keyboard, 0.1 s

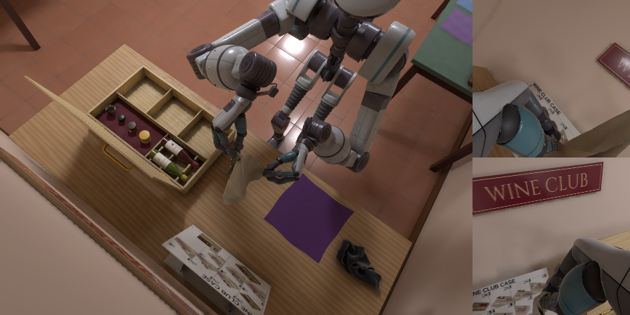R 61 854 392, 21 79 -58, -94 -1 -35, 0, tips 21 50 153, 30 64 155, 6 61 152. L 193 1017 388, -94 25 -23, -23 2 97, 0, tips 20 -51 153, 30 -62 155, 4 -57 152. Base. Camera 2197, 7 91 40, 100 -8 0

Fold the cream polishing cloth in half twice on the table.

R> f3 w5 i1 q2 L> d2 r1 s1 e2 l2
